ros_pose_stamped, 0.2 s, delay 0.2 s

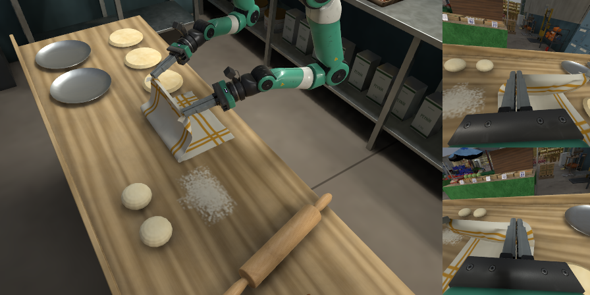R 339 -102 157, 93 27 -27, 21 -95 -23, 2. L 337 122 155, 94 -22 -27, -16 -96 24, 2. Base. Camera 665 839 825, -36 -59 -72, -85 53 0
right_pose: {position: {x: 0.3386, y: -0.1019, z: 0.1567}, orientation: {x: -0.795, y: -0.014, z: -0.585, w: 0.158}}
right_gripper: {position: 0.0019}
left_pose: {position: {x: 0.3372, y: 0.1221, z: 0.1553}, orientation: {x: 0.795, y: 0.009, z: 0.589, w: 0.144}}
left_gripper: {position: 0.0017}
base: {forward: 0.0000, left: 0.0000, turn_left: 0.000}

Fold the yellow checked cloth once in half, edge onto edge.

right_pose: {position: {x: 0.2656, y: -0.1041, z: 0.0994}, orientation: {x: -0.791, y: -0.042, z: -0.584, w: 0.177}}
right_gripper: {position: 0.0021}
left_pose: {position: {x: 0.2637, y: 0.1249, z: 0.0984}, orientation: {x: 0.793, y: -0.012, z: 0.589, w: 0.155}}
left_gripper: {position: 0.0006}
